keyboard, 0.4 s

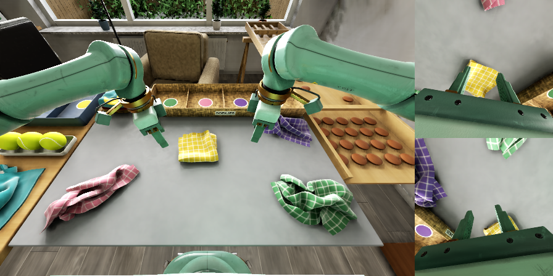R 148 313 272, 0 100 0, -36 0 -93, 46. L -139 329 268, 16 99 -1, -37 7 92, 55. Base. Head 0 52. Camera 1205, 0 78 62, 100 0 0

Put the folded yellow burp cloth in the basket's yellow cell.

L> r2 s11 i1 e5
